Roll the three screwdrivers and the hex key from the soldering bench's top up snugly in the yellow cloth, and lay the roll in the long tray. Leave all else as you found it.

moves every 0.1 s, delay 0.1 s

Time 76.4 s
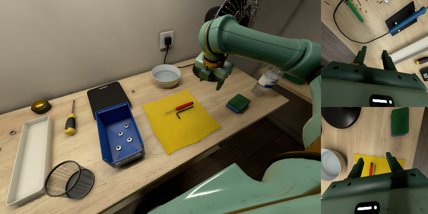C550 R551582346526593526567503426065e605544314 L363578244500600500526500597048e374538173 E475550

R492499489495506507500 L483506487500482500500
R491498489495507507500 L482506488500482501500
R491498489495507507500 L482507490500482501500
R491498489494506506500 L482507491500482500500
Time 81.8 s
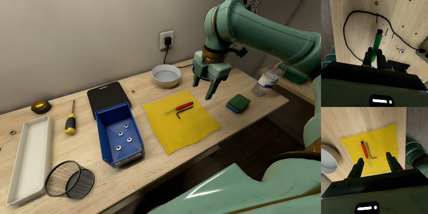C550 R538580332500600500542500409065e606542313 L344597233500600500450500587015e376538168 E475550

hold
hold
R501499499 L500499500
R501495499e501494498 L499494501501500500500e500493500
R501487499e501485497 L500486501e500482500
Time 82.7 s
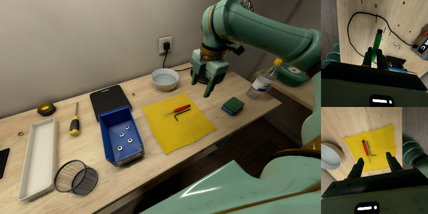C550 R537579336500600501542500409065e605540315 L342596236500600501450499587015e375536172 E475550

R500476500e500474497 L501475500e500478500
R500477500e500475497 L500478499e500479500
R500478500e500476497 L500478500e500479500
R500482500e500478497 L500481500e500480501
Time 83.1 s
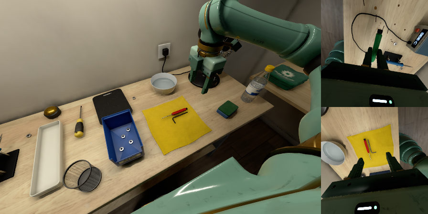C550 R536578339500600500542500409065e603539317 L341595240500600501450499587015e373536175 E475550

R500489500e500483498 L500489500e499485502
R500496500
hold
hold
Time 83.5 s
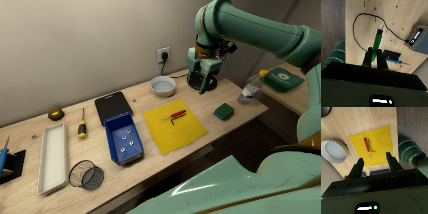C550 R535580340500600500542500409065e602540318 L340598241500600501450499587015e373537176 E475550

hold
hold
B500499500
B500492500
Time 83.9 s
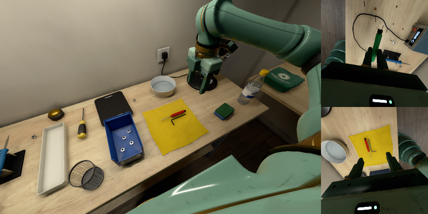C550 R535580340500600500542500409065e603539318 L340597241500600501450499587015e373537176 E475550

B500481500
B500470500
B500461500
B500455500
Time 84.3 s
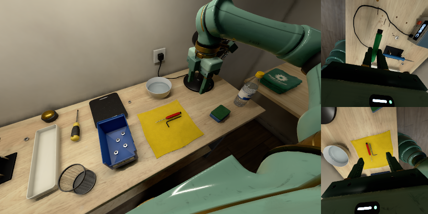C550 R535580340500600501542500409065e603539318 L340597241500600501450499587015e373537176 E475550

B500451500
B500451500
B500453499
B500457499
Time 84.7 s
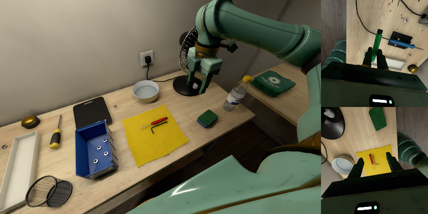C550 R535580340500600500542500409065e602539318 L340597241500600501450499587015e372537176 E475550

B500466500
B500476500
B500487500
hold
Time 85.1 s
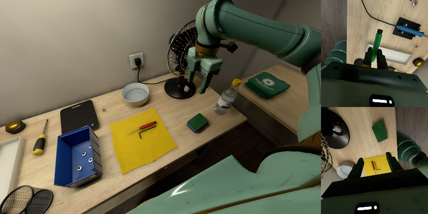C550 R535580340500600500542500409065e602539317 L340597241500600501450499587015e372537175 E475550

hold
hold
R501500500
hold
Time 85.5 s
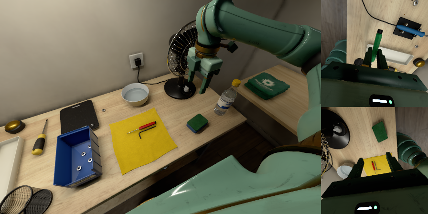C550 R535580340500600500542500409065e603539318 L340597241500600501450499587015e373537176 E475550

hold
hold
L504499503500503500500
L508499507500507500500
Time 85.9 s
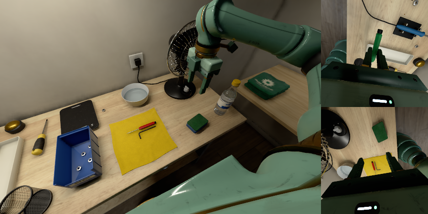C550 R535580340500600501542500409065e603539318 L341597241500600501452499587015e373537176 E475550

L514499510500511500500
L518500513500513500500
L520500516500515500500
L522500518500518500500
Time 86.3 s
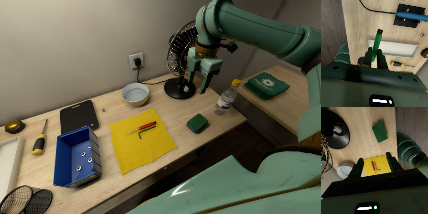C550 R535580340500600500542500409065e603539318 L348597247500600501469499595015e372539178 E475550

L523500519500519500500
L523500519500518500500
L523501519500518500500
L523501518500518500500
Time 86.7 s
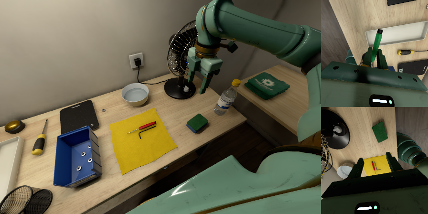C550 R535580340500600501542500409065e603539318 L358598255500600501498499600015e370545184 E475550

L525501517500518499500
L526500516500518499500
L526499516500518500500
L526499516500518500500
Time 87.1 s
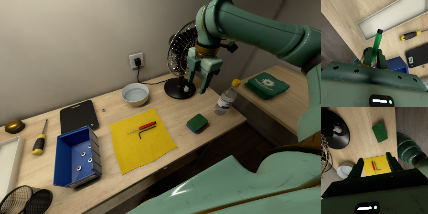C550 R535580340500600501542500409065e603539318 L369598263500600501525499597015e369550191 E475550

L526501517500518500500
L526503517500518500500
L526503516500518500500
L526502515500518500500
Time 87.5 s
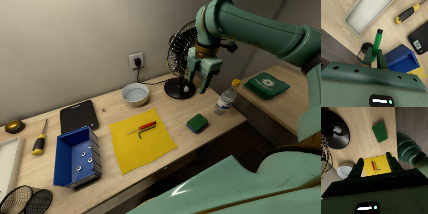C550 R535580340500600500542500409065e603539318 L381599270500600500551500586015e369555200 E475550

L527502515500518500500
L526502515500518500500
L526502515500518500500
L526501515500518500500
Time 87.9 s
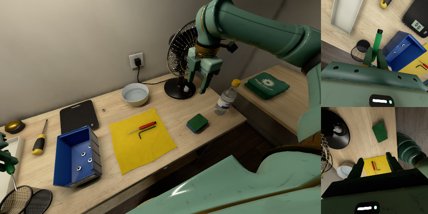C550 R535580340500600501542500409065e603539318 L392600277500600500573500568015e370560210 E475550

L526502515500518500500
L524502514501516500500
L515502509500510500500
hold
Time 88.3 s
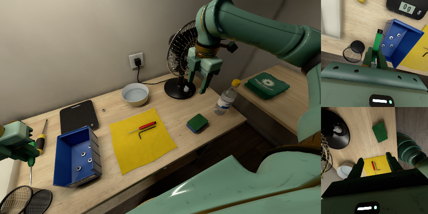C550 R535580340500600500542500409065e602539317 L402601283499600500587500550015e372563219 E475550

hold
hold
L512502504501507499500e505508508
L524504509501515499500
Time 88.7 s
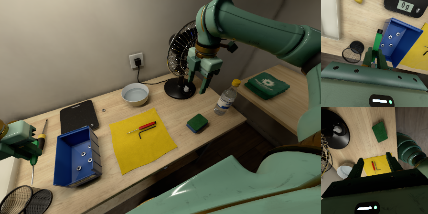C550 R535580340500600501542500409065e603539318 L404601284501600500589499546015e373564221 E475550

L528504514500518500500
L528504516500518500500
L527503514500518500500e513511526
L527502512501518500500
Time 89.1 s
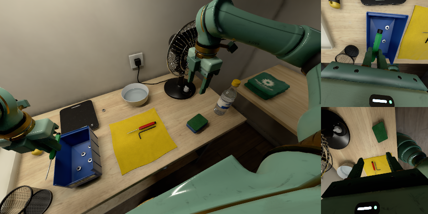C550 R535580340500600500542500409065e602539317 L416603290500600500598500519015e378569232 E475550

L528503513501518500500
L528503515500518500500
L529503515500518500500e515501525
L529503514501518500500
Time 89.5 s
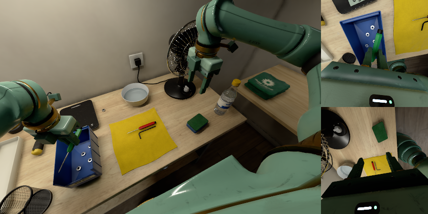C550 R535580340500600501542500409065e603539317 L429605296500600500600500491015e385571243 E475550

L529505513501518500500
L529506513500518500500e518503521
L529506514500518500500
L529506515501518500500
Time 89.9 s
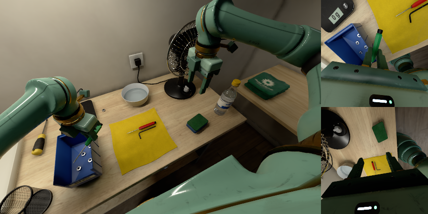C550 R535580340500600501542500409065e602539318 L442607302500600500593500464015e393572253 E475550

L531507515501518500500
L533508516501518500500e526505520
L534509516501518499500
L535511516501518499500
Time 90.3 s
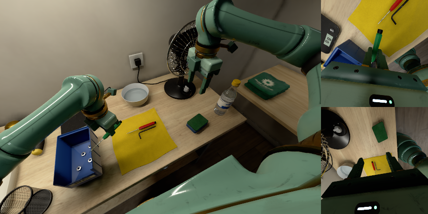C550 R535580340500600501542500409065e602539318 L456611310500600500580500439015e405575261 E475550

L536515516501517500500
L536519517501517500500e543519510
L537522517501516500500
L537524516501516500500
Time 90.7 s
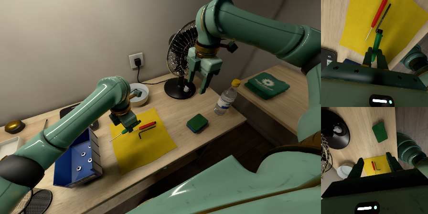C550 R535580340500600501542500409065e602539318 L472620317500600499561499421015e424582266 E475550

L532523515501515500500
L527521513501512500500
L520516509501509499500
L513510506501506499500
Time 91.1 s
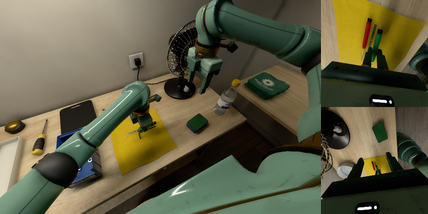C550 R535580340500600501542500409065e602539317 L484629323500600499545499410015e439585268 E475550

L506505503
L502502500501500500500
hold
hold
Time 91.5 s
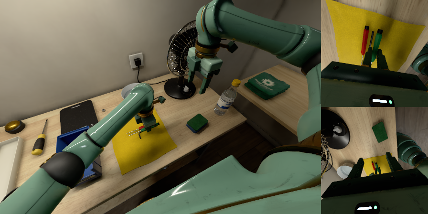C550 R535580340500600500542500409065e602539318 L486630323500600500543500410015e440585268 E475550

L502503502
L505507503499501501500
L504509502
L502509500
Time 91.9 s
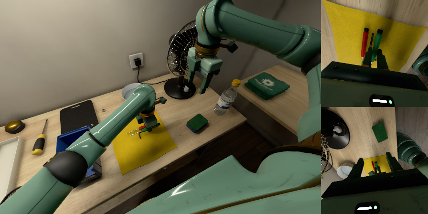C550 R535580340500600500542500409065e602539317 L487633324499600499542500409015e443585268 E475550

L501509498
L501508498
L500506499
L500504500
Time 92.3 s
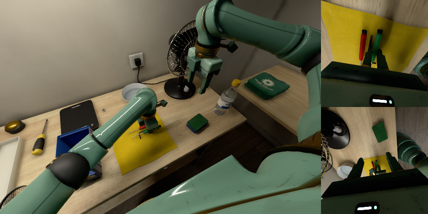C550 R535580340500600500542500409065e602539318 L488637324499600500542500409015e444586267 E475550

L500503500
L500502499
L500501499
hold
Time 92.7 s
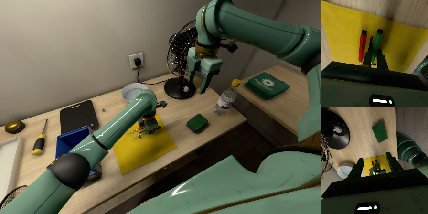C550 R535580340500600500542500409065e602539318 L488638324500600500542500409015e444586267 E475550

hold
L500500500500500500515
L500500500500500500508
hold
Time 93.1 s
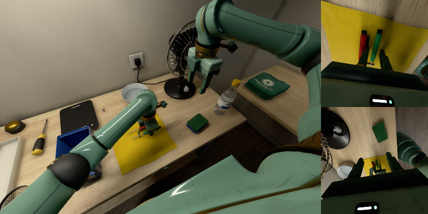C550 R535580340500600500542500409065e602539318 L488638324500600500542500409026e444586267 E475550

hold
hold
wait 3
L499491499
L499482499500500500505
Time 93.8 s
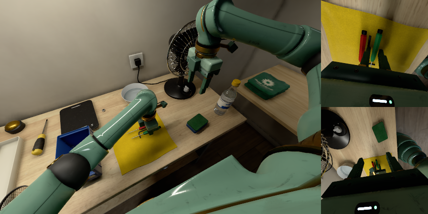C550 R535580340500600500542500409065e602539318 L488637324499600499542500409023e443586267 E475550

L499475499500499499500
L497471498500498499500
L490469496500495500500
L482470495500491500504
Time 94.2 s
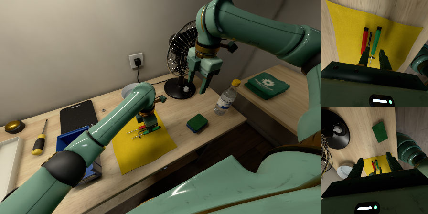C550 R535580340500600500542500409065e602539317 L486626323500600500544500410028e439583269 E475550

L472472493499489500500
L464473490499489500504
L458476489499489500500
L454481488499489500504
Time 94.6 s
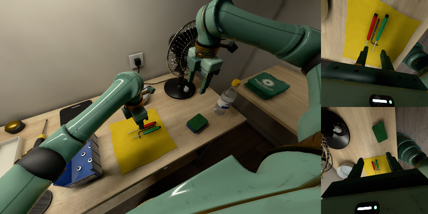C550 R535580340500600500542500409065e603539317 L473614320501600501558500418036e423578269 E475550

L453486488499489500500
L455490489499489500500e462491485
L458493490499488500500
L461497490499486500505
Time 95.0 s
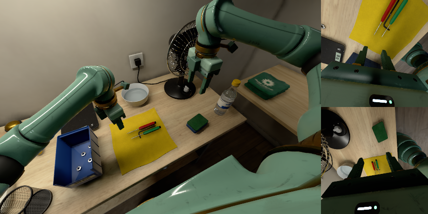C550 R535580340500600500542500409065e603539317 L454608315501600501571500429040e405573262 E475550

L461497490499485500500e473496481
L461497490499485500503
L460497491499485500500
L459497493500485500500
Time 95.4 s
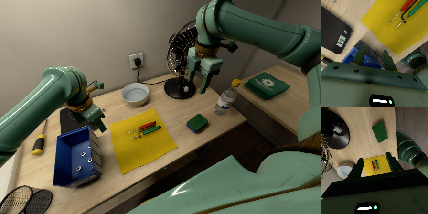C550 R535580340500600500542500409065e603539317 L436607311501600500585499447048e394571254 E475550

L459499494500485501500e482497480
L460500493499485501505
L461498492500485500500
L462497491500485500503
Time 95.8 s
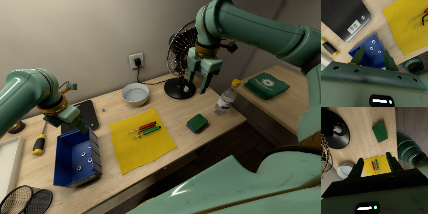C550 R535580340500600500542500409065e603539318 L418607309501600500595499468053e385569245 E475550

L462498492500485500500e488497483
L462499494500485500500
L462499495500485500500
L463497495500485501504
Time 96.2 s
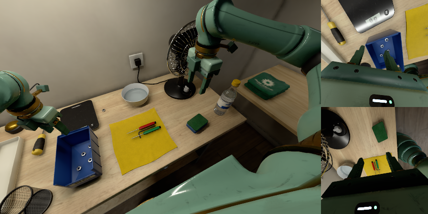C550 R535580340500600500542500409065e603540318 L401606306501600500600499491056e380568237 E475550

L464498496500486501500
L465501497500487500500e496500493
L467509497500488500500
L468518498500488501500
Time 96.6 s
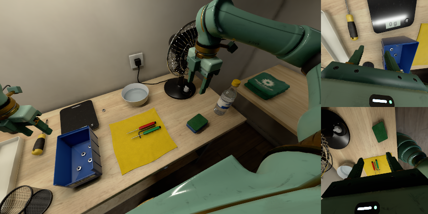C550 R535580340500600500542500409065e603539318 L385606304501600500599499512060e378567233 E475550

L468526498500489501500
L469532498500489500500
L474531499500491500500
L479527499501493501500
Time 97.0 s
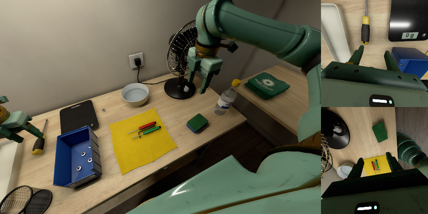C550 R535580340500600501542500409065e603539318 L371618303502600499596499529060e380572233 E475550

L484521499501494501500
L489514499500496501500
L494507500500498501500
hold
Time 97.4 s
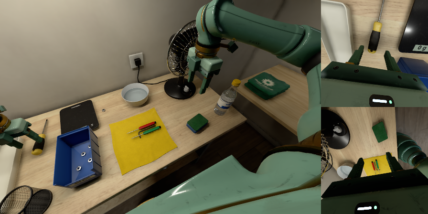C550 R535580340500600501542500409065e603539318 L365626303501600500593499536060e381574233 E475550

hold
hold
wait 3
L501499499
hold
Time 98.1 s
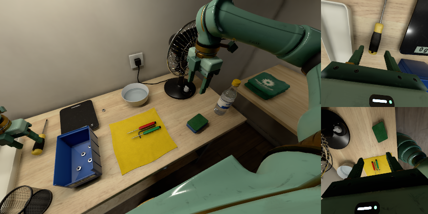C550 R535580340500600500542500409065e603539317 L365626303500600500593500537060e381574233 E475550

hold
hold
L500504500
L500508501500500500503
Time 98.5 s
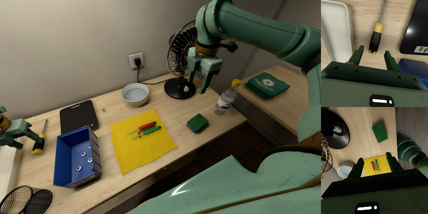C550 R535580340500600500542500409065e603539318 L365627303500600500593500537060e381574233 E475550

L500513502
L499517502500500500493
L499517501
L499514500
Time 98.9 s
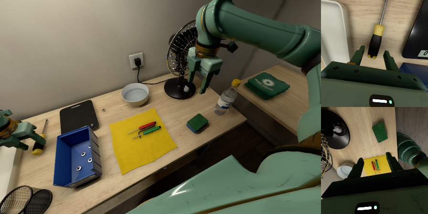C550 R535580340500600500542500409065e603539317 L364634304501600500593500537056e383576235 E475550

L499511500501501500500
L500508500
L500504500
L500501500500500501503
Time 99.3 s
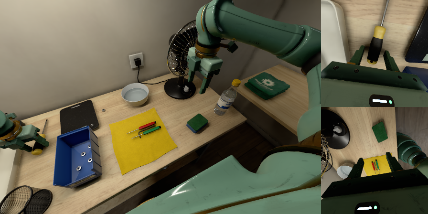C550 R535580340500600500542500409065e603539318 L364638304501600500593499536056e384578235 E475550

hold
hold
L500499499500500500496
hold
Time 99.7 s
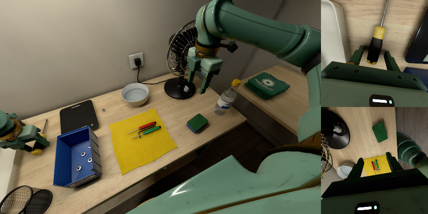C550 R535580340500600500542500409065e603539318 L364638304500600500593500536055e384578235 E475550

hold
L500500500500500500460
L500500500500500500460
L500499500500500500467
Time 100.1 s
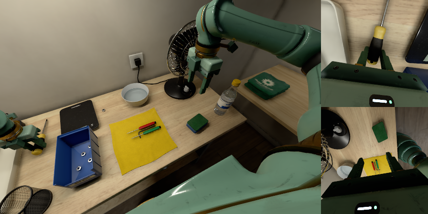C550 R535580340500600500542500409065e603539318 L364638304500600500593500536033e384578235 E475550

hold
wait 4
L501492500
L501482500
L500473500
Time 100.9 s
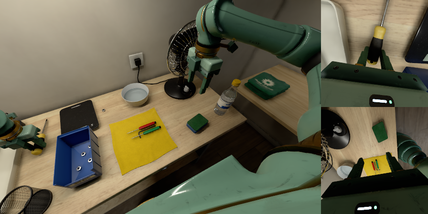C550 R535580340500600500542500409065e603539317 L364635304500600500593500536033e384577234 E475550

L501466499
L508460497500504499500
L517457495500508499500
L529459496500509500500
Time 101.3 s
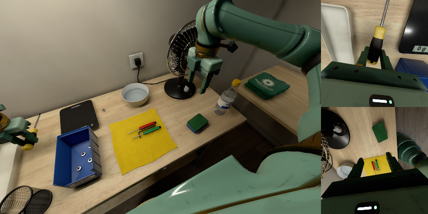C550 R535580340500600500542500409065e603539317 L367620304500600501595500532033e379571232 E475550

L537464497500510500500
L539476498499511499500
L537488499499513499500
L535496500500515499500e504504505
